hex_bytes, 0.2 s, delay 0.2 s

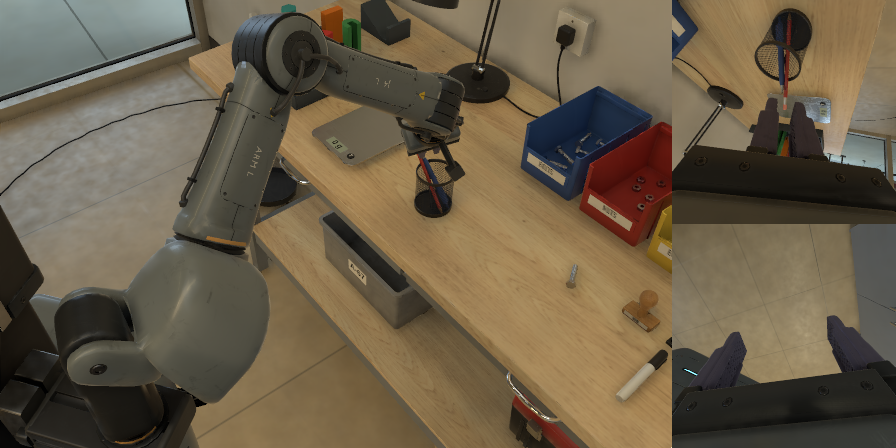R -17 674 165, 3 100 6, 46 4 -89, 94. L 144 841 1023, 5 81 58, -97 19 -18, 17. Base. Camera 1046, -3 71 70, 100 4 0

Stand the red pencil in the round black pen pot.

8008008008008008000008558517A681583F7FDD06800800800
